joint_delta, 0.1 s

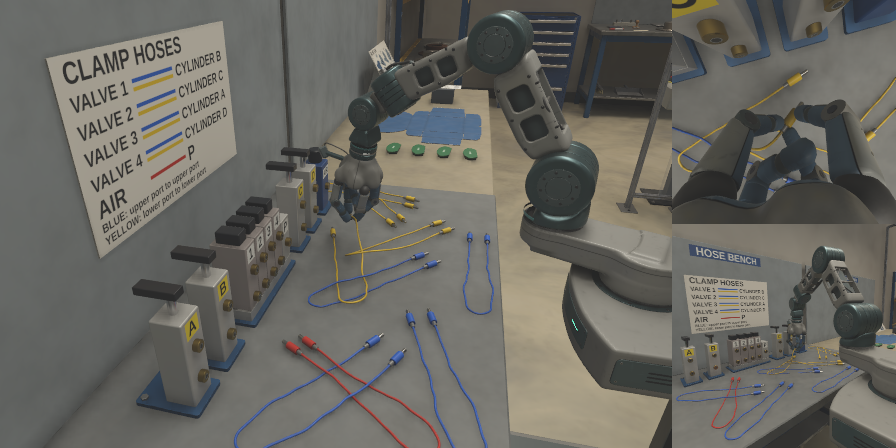R joints 23 -9 25 104 3 42 133, 625 -190 83, 14 -8 -99, -86 -50 -9, 4, tips 0 -13 158, 32 0 159, 0 10 157, 23 0 99. Torso joints 576. Base. Camera 407 831 606, 22 -86 -46, -97 -24 -1

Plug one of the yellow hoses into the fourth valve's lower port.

R499451404661468335399496t500508496i499500500m500490495r500500500 B500500500
